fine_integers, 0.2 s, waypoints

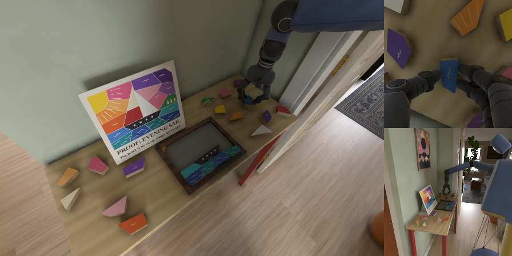R 829 -240 43, 0 0 -100, 63 77 0, 25, tips 0 -22 177, 15 25 178, -15 25 178. Base. Camera 308 216 629, 57 -21 -80, -26 -96 7
82904,-24004,4259,-10571,-29568,-38,2463,0,-2242,17652,1517,2452,17803,-1517,2490,17768,0,0,0

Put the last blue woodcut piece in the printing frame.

81952,-23329,6514,-9138,-30038,87,997,0,-1441,17402,1517,1774,17608,-1517,2065,17618,-1,1,1
